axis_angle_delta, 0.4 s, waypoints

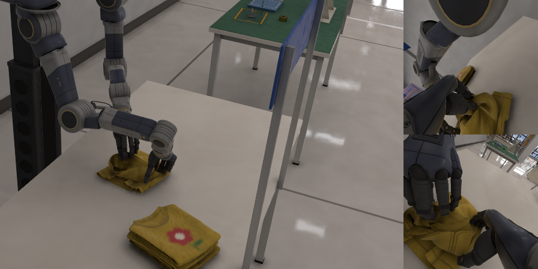R 470 -154 33, -20 -15 -97, -9 99 -13, 80, tips 15 -1 125, 21 94 125, 4 94 125, -12 95 122, -27 94 107. L 366 -171 73, 32 -28 -91, -48 78 -41, 0, tips 15 -40 126, 20 -51 126, 6 -50 127, -13 -47 122, -28 -49 109. Base. Camera 1102 -1484 1051, -29 82 -50, 91 39 11

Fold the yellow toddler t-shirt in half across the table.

right position: 0.0 0.0 0.0; rotation: -0.92 0.35 0.17 0.1; gripper: 8.1; thumb: 0.0 0.0 0.0; index: 0.0 0.0 0.0; middle: 0.0 0.1 0.0; ring: 0.0 0.0 0.0; little: 0.0 0.2 0.0
left position: -0.8 -0.7 0.9; rotation: 0.63 0.20 -0.75 6.2; thumb: 0.4 -3.2 -1.4; index: -0.1 1.9 -0.8; middle: -0.1 1.1 -0.6; ring: 0.0 0.0 0.0; little: 0.0 -0.1 0.0
base: 0.0 0.0 0.0
